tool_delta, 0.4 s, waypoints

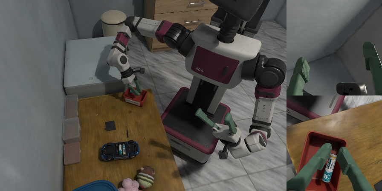R -7 817 718, 45 85 -26, -36 -9 -93, 13. L 243 526 364, -65 -73 20, 52 -62 -59, 100. Camera 909, 2 76 65, 100 -3 0

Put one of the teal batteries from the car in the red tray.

R479497526498499501498 L500500500
